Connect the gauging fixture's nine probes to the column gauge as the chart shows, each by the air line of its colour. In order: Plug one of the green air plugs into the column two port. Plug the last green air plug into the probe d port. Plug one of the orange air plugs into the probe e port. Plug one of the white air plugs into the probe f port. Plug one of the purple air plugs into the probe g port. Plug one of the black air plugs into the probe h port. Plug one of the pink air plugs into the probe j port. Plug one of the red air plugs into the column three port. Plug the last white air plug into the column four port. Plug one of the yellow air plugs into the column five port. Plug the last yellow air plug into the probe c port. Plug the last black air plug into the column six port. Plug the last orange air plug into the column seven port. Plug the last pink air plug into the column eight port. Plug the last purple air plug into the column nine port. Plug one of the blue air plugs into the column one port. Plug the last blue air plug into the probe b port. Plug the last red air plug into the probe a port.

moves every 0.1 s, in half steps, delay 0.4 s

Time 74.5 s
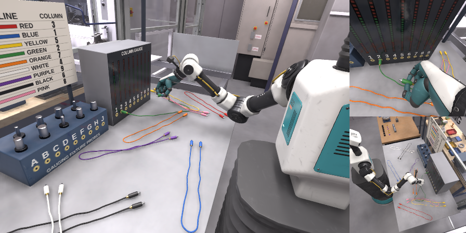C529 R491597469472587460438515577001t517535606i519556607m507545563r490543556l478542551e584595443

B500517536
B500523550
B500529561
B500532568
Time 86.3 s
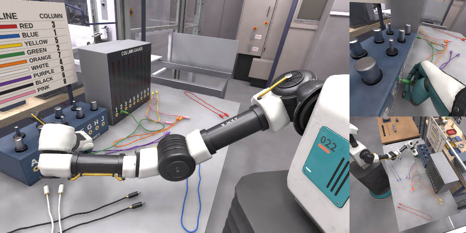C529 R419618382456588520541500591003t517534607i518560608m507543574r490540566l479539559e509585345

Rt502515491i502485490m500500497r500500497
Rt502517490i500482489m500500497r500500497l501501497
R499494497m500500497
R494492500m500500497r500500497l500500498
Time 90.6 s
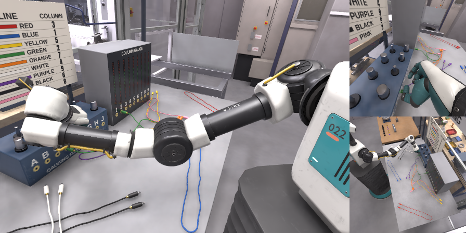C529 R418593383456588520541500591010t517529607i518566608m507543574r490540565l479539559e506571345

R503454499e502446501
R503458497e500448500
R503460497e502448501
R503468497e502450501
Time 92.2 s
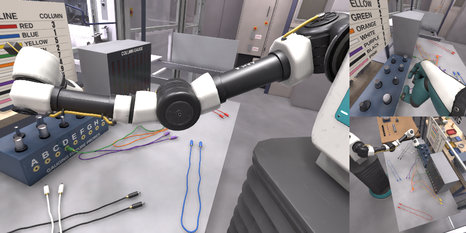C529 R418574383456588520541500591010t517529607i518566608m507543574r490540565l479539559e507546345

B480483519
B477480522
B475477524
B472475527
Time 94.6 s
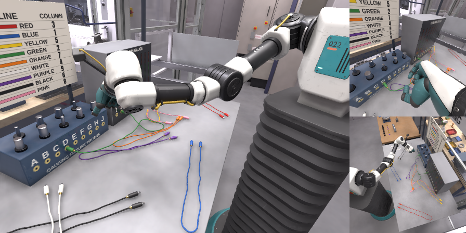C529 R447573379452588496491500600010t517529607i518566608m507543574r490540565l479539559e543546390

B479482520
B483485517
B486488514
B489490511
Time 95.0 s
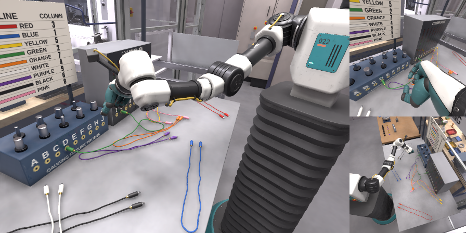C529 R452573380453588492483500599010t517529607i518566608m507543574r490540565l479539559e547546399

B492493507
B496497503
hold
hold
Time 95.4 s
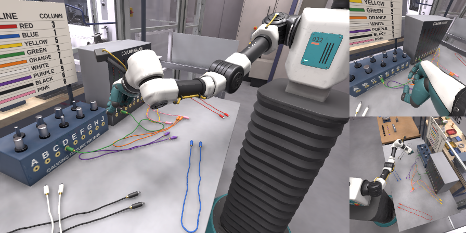C529 R455573381453588489478500597010t517529607i518566608m507543574r490540565l479539559e549546405

hold
hold
hold
R503492510500492500500
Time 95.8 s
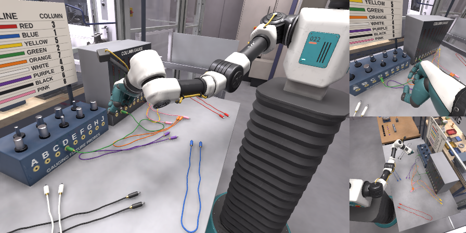C529 R456573381454588489476500597010t517529607i518566608m507543574r490540565l479539559e549546407

R503492514500482500500
R505494519501470498500
R505496519501462498500
R504496521501460498500
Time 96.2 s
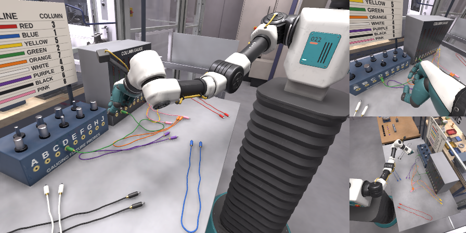C529 R456573381454588489476500597010t517529607i518566608m507543574r490540565l479539559e549546407

R504498521501458498500
R504498521503460499500
R506498522503458499500
R508500523501460498500
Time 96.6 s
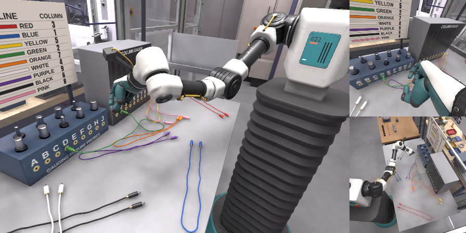C529 R456573384457588481460500592010t517529607i518566608m507543574r490540565l479539559e551555413

R507502525501458498500
R508502527503460499500
R510502528503458499500
R512502529503458499500
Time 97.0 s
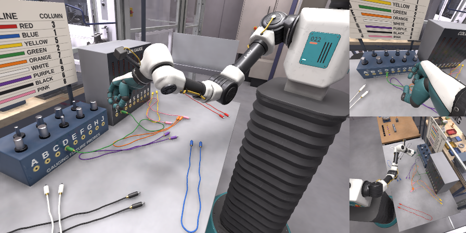C529 R457573388465589471436500577010t517529607i518566608m507543574r490540565l479539559e552564422

R511504531501458498500
R511504531503460499500
R513506531503460499500
R515506532503458499500
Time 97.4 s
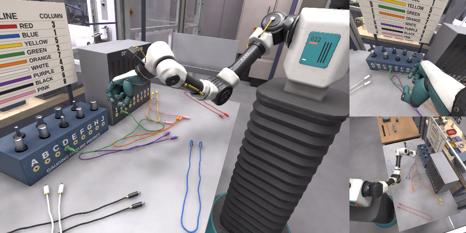C529 R458574392475590464417500556010t517529607i518566608m507543574r490540565l479539559e551570434

R516508535501458498500
R516508535501460498500
R518510535502460501500
R518508535502460501500
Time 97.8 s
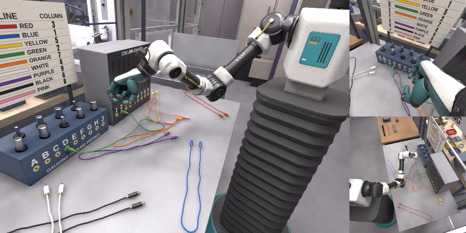C529 R460576398487591460405500531010t517529607i518566608m507543574r490540565l479539559e549572450

R520510536502458501500
R522510537503458499500
R522512537502458501500
R522512537502460501500
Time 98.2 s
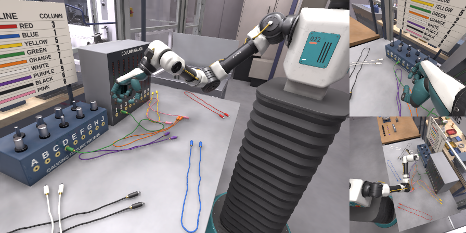C529 R464579405499592460400500503010t517529607i518566608m507543574r490540565l479539559e546569470

R522514537502460501500
R522514537502460501500
R523516538502458501500
R524516536502458501500
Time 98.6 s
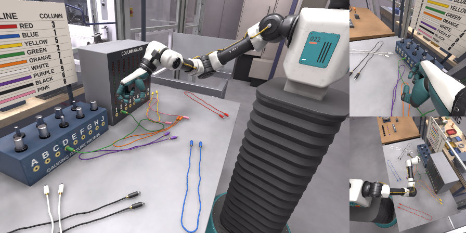C529 R468582412510592463403500475010t517529607i518566608m507543574r490540566l479539559e544559490

R524516536502460501500
R525516534502462501500
R526514532502462501500
R526514530502462501500
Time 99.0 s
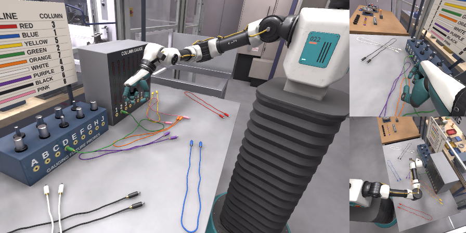C529 R472585420519593468414500449010t517529607i518566608m507543574r490540566l479539559e542542505

R528514533502462501500
R529516534502460501500
R530516532501458503500
R531518530499458502500
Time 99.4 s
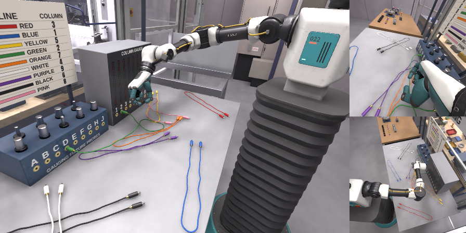C529 R477589427525594475430500428010t517529607i518566608m507543574r490540566l479539559e540528510

R530518532501458503500
R532518533501458503500
R531518530501458503500
R532518528501458503500
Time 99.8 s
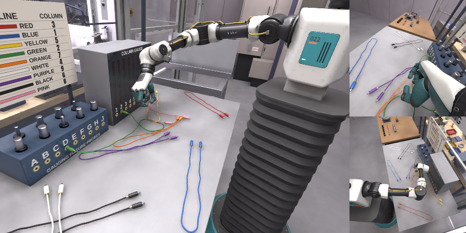C529 R482593434530594484452500412010t517529607i518566608m507543574r490540566l479539559e539525510

R532518528502460501500
R530518527501460503500
R531518526501458503500
R531518524501458503500
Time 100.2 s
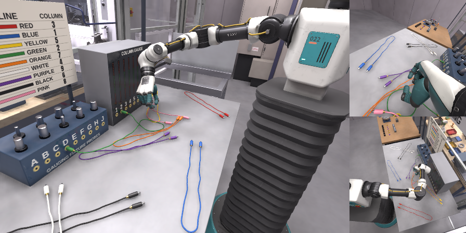C529 R488597440531595493478500402010t517529607i518566608m507543574r490540566l479539559e540529509

R529516523501458503500
R528516522499460502500
R528516522499460502500
R528516520499460502500
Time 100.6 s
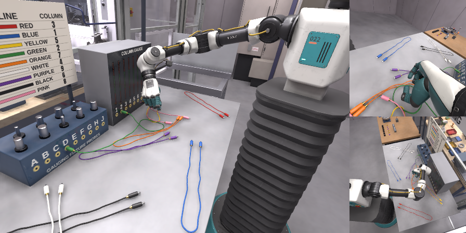C529 R493601446530595502506500400010t517529607i518566608m507543574r490540566l479539559e541535507

R527516518501458503500
R525516517501458503500
R524516514499458502500
R524514514499458502500
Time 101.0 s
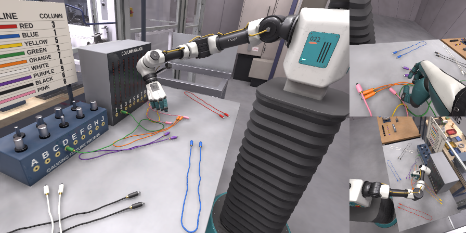C529 R498605451527596509533500406010t517529607i518566608m507543574r490540566l479539559e542541505

R524514514499460502500
R524516514499460502500
R524518514497460501500
R523520514497464501500
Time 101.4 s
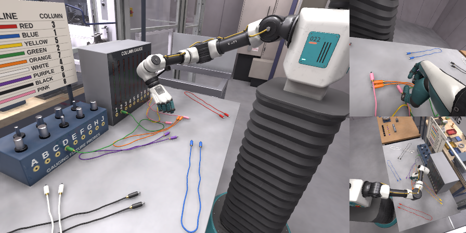C529 R503609455522596516559500419010t517529607i518566608m507543574r490540566l479539559e543547502

R523520514500474500500
R518518509502486501500
R512512507
R507506503500498500500
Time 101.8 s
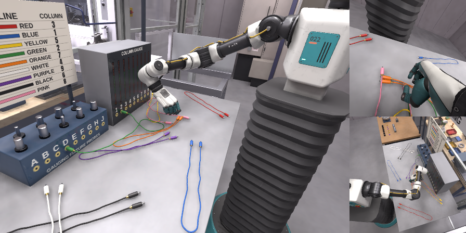C529 R507613458516597520579500438010t517529607i518566608m507543574r490540566l479539559e545552500

R504500502
hold
hold
hold
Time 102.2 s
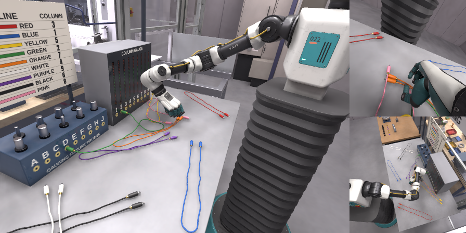C529 R510617460513597522586500448010t517529607i518566608m507543574r490540566l479539559e547555499

R501496498
hold
R501498498
R501498498
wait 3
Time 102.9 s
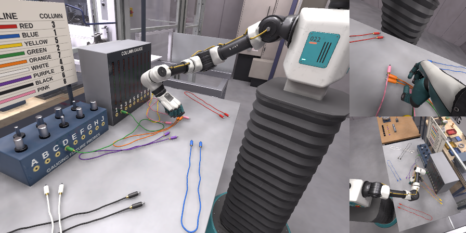C529 R510618461513597522586500449010t517529607i518566608m507543574r490540566l479539559e547555499

R501496509501496503500t499489500i498512500
R499496519502492505500t498484508i497521513
R498494527503490508500t499480515i498522517
R499494530505488509500t500483515
R498494532505488509500t500488510
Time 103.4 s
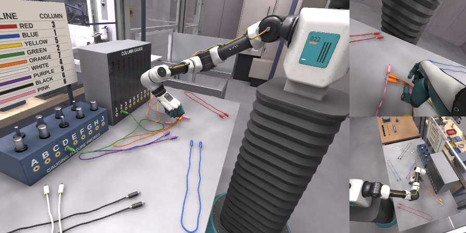C529 R510618461513597522586500449010t517529607i518566608m507543574r490540566l479539559e547555499

R497494529503488508500t500494504i500502502
R498494527503488508500i500502501
R498496525503490508500t500499500
R499496519503492508500t499499500
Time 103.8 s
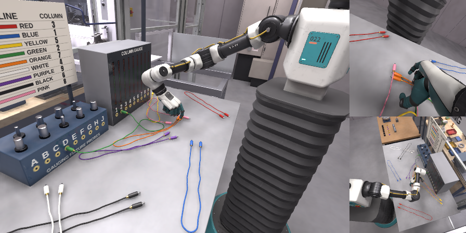C529 R509617466507597524589505454043t516508621i515590624m507543574r490540566l479539559e547552502

R500498515502494505500
R501510507
R501524503
R503526497
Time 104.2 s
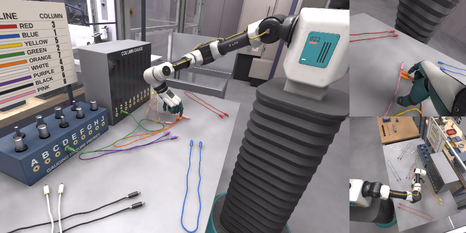C529 R508617471500596527592511462050t516502625i515592626m507543574r490540566l479539559e547547507

R503518497
R511508494
R520504493
R526498489
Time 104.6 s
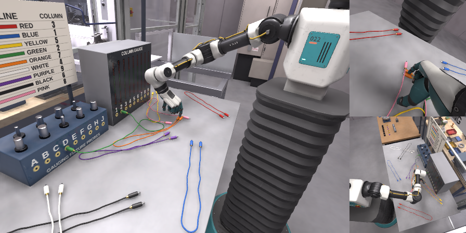C529 R507619474497596527592513464051t515501625i515592626m507543574r490540566l479539559e548548507

R526496489
R518496492
hold
hold
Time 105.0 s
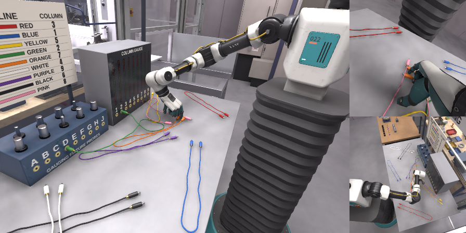C529 R509622473497596528592513464051t515501625i515592626m507543574r490540566l479539559e549551506

hold
R503496497499500497500t501504498i500494494
R506492496500500496500t501509492i500489487
R507492494499500493500t500511485i501488483
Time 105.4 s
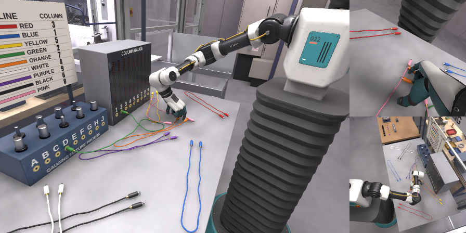C529 R512622472497596528592513464051t515501625i515592626m507543574r490540566l479539559e550549508

R507492494499500493500t500510484i501491487
R507496494497500492500t501510489i502491494
R507500494497500492500t501511495i501490499
R507506494497500492500t501510498i501490500
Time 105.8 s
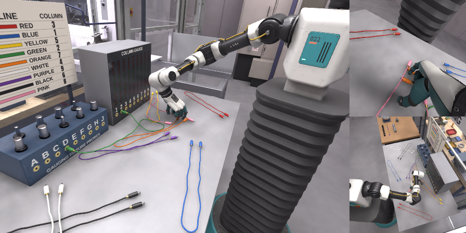C529 R513622471499596527593512464043t516506623i515584620m507543574r490540566l479539559e549549508

R507508494497500492500t501509499i500495500
R507510494498500495500t500501500i500499499
R507512494498500495500t500502498i501494497m500500498r500501499l500501499
R504510495t500499500i500499500m499500500r500500501l500501500
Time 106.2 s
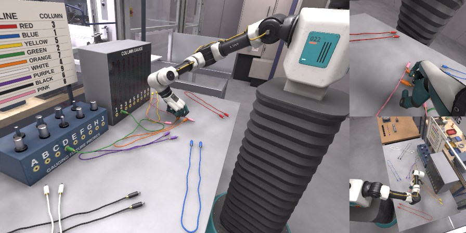C529 R514622470503597525593506464023t517520607i517571608m507543574r490540566l479539559e549551507

R502506496499500497500t501503500r500500501
Rt501505499i501496499m500501500r500500499l500500499
R503498499t500502501i500500501m500500501r500501500l500499500
Rt500504499i501496499m500500499r500500499l500500499
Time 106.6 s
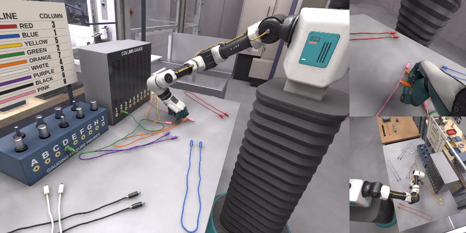C529 R515624469508597524593501464013t517526606i518566607m507543574r490540565l479539559e551555504

Rt500498501i499503501m500500501r500500501l500500501
hold
R501502498t500498501i499503501
R500512500
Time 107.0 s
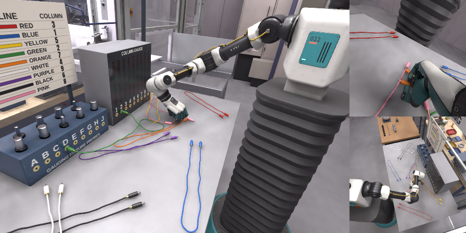C529 R515625469509597523593500464008t518530605i518562606m506544573r490540565l478539559e551557503

R500518500
R503518499
R505518498
Ri499503502
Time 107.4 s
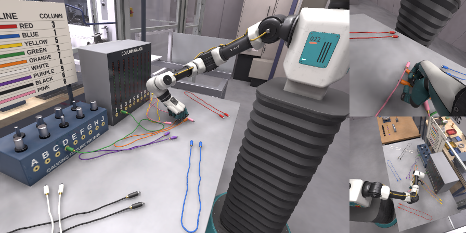C529 R515626469509597523593500464010t518529606i518565607m506544574r490540566l478539559e551557503

Ri499505504
R503504497i500502501
Rt499499501
Rt499503501i500497501
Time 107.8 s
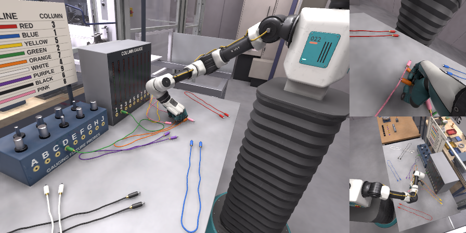C529 R515628469510597523593499464008t518529606i519561605m506544574r490540566l478539559e551559500

Rt499504501i500496501
R503502499
R503502499t499503500i500495500
R503500499i500495500
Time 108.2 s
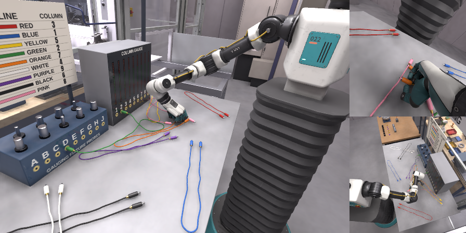C529 R515629469509597523593500464009t518530606i518564607m506544574r490540566l478539560e552560500

Rt499502500
R500498500t500501499i501498499
R499496497t500505497i501495497m500500497r500500497l501500498
R497494492t501509495i502491494
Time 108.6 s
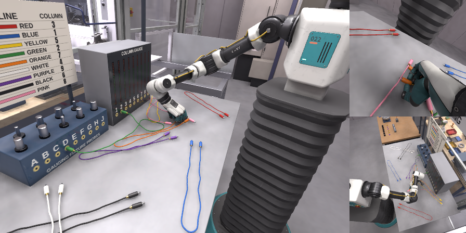C529 R515629469509597523593500464004t518533606i518560608m506544574r490540566l478539560e552560500

R495492481t501507497i501493496m500500497r500500497l501501497
R492490471t501504499i501495499m500500497r500500497
R491478468i500496499m500500497r500500497l501500498
R493460475t500504499m500500497r500500497l500500498
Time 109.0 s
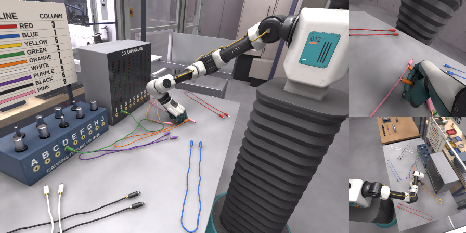C529 R515629469509597523593500464002t518534605i519558607m506544573r490540565l478539559e552560500

R497444486m500500497r500500497l500500498
R500436496
R503450499m500500497r500501497l500501498
Rt501505497i501494497m500500497l500501498
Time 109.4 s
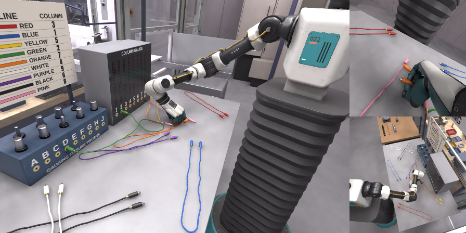C529 R514627465509597523593500464001t518534606i519557608m506544569r490540561l479540556e551562497

Ri501495497l500501498
Rt501504498i501496498m500501498r499501499l500501498
hold
Rr500501499 B501500500
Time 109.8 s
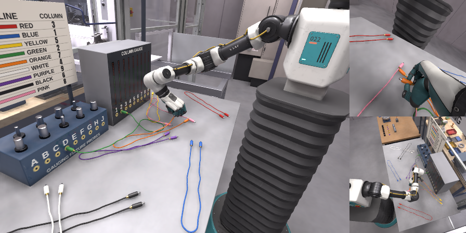C529 R513617463509597523593500464001t518534606i518557608m506544566r490540559l479540554e548555501

B505502500
B512505500
R500496496 B520508500
B528510500
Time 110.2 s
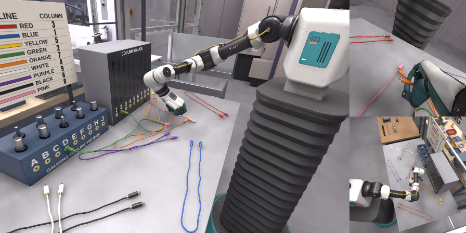C529 R513616463509597523593500464002t518534606i519557608m506545563r490542557l478542551e548555501

B534513500
B539515500
B543517500
B547518500
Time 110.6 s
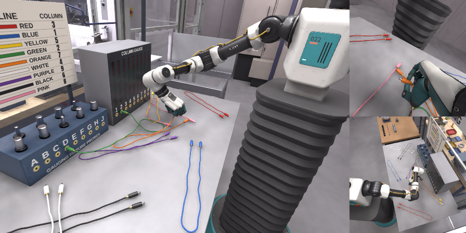C529 R512616459509597523593500464002t518534606i519557608m506545563r490542556l478542551e546555496

B551519501
B552520501
B552520500
B552519500
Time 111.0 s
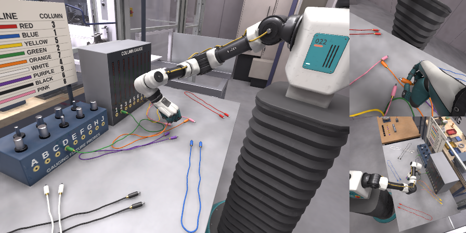C529 R505616442509597523593500464002t518534606i519557608m506545563r490542556l478542551e540555480

B549518500
B546518500
B543517500
B538514500
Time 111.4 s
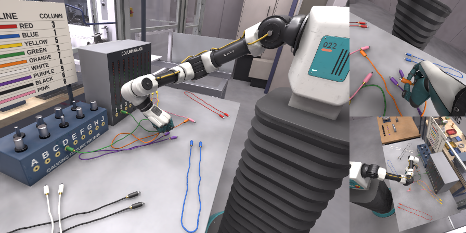C529 R496616421509597523593500464002t518534606i519557608m506545563r490542556l478542551e531555459

B532512500
B525510500
B518507500
B511504500
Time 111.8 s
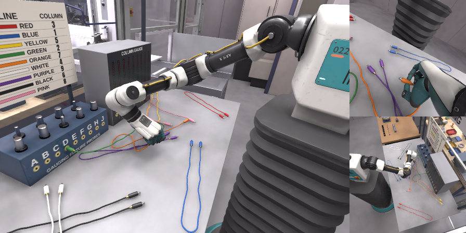C529 R489616401509597523593500464002t518534606i519557608m506545563r490542556l478542551e524555439

hold
hold
B500500500
R501496498502504501500
